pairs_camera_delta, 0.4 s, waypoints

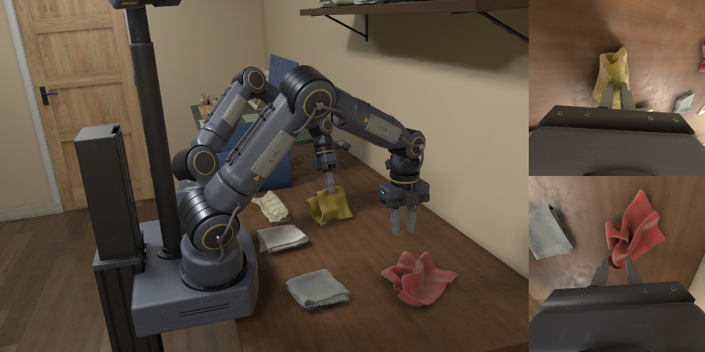R 347 132 1175, 7 94 33, 97 -14 18, 30. L 234 48 1651, 16 99 -5, 16 -7 -98, 12. Base. Camera 711, -8 -94 -33

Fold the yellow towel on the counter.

R: position x=+0 y=+0 z=+0 | L: position x=-4 y=+10 z=+31 rotation rx=-5.1 ry=+0.7 rz=-0.7 grip=-5 | base forward=+0 left=+0 turn_left=+0.0
